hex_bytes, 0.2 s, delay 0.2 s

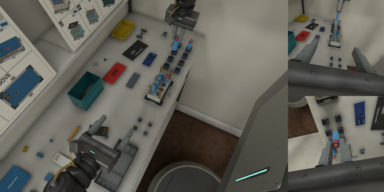R 146 566 610, 0 100 0, -89 0 45, 17. L -69 548 221, 46 20 86, 88 0 -47, 82. Base. Camera 1585, 2 86 51, 100 -2 0

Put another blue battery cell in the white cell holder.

96E7D37CC800800800EAD800800800800800800416800800800
